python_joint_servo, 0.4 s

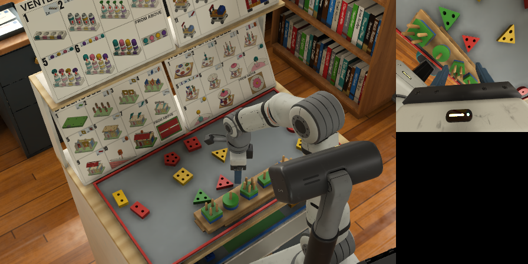R joints -12 11 127 -1 42 -54, 439 80 962, 0 -1 -100, 92 -40 0, 66. Torso joints 480. Base. Camera -503 559 2299, 63 -24 -74, -38 -92 -3
arm.servo_j([-0.213, 0.190, 2.222, -0.012, 0.729, -0.937])
arm.gripper.move(0.066)
torso.move(0.480)
base.move(0.000, 0.000, 0.000)

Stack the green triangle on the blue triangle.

arm.servo_j([-0.399, 0.286, 2.117, 0.000, 0.738, -0.158])
